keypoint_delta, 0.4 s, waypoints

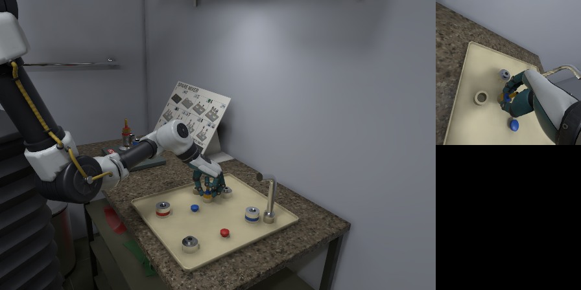R -7 476 835, 0 100 0, 99 0 16, 19, tips 16 30 124, 24 63 125, 6 65 125, -10 40 59, -21 39 53. Base. Camera 512, 2 36 93, 100 -5 0

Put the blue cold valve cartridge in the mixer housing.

R500481500515500503485500499t500518495i499492498m500490496r500501498l500501498
